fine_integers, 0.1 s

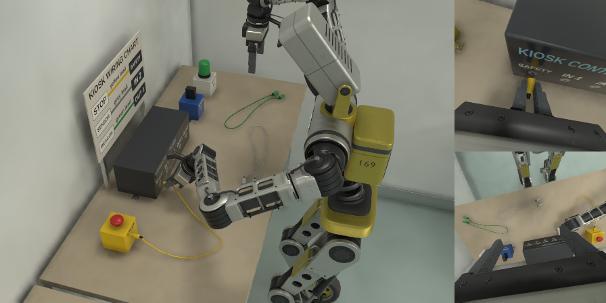R 313 -135 476, 0 0 -100, 0 100 0, 110. L 562 57 53, 64 0 -77, -1 -100 0, 13. Base. Camera 58 1185 1268, 19 -73 -66, -97 -26 1
31296,-13509,47595,-1,-31406,-8,11000,56181,5740,5265,-29530,146,-10688,1347,0,0,0

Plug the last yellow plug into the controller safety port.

31297,-13504,47596,0,-31406,-8,11000,57004,5756,5264,-29529,141,-10706,46,-3,-2,0
